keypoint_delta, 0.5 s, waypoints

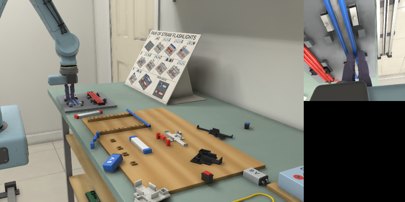R -312 301 1143, 0 100 0, -91 0 -41, 6. Base. Camera 333, 0 27 96, 100 0 0

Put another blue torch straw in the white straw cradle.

R500504500494500497506500503 B500500500
